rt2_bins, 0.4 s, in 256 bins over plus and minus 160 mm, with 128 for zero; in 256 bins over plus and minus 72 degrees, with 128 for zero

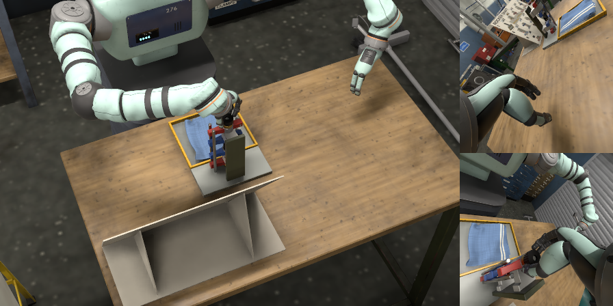R 471 43 201, 0 0 -100, -57 82 0, 34, tips 13 16 105, 18 62 105, 3 62 105. L 433 459 103, 0 0 -100, -64 77 0, 40, tips 13 -13 104, 18 -65 105, 3 -66 105. Base. Camera 1533 -394 1549, -56 24 -79, 40 92 -1

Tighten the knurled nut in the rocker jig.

0 130 129 130 128 128 125 174 128 129 128 128 124 128 128 125 128 128 128 128 128 128 128 127 128 128 128 128 128 128 128 128 128 128 128 128
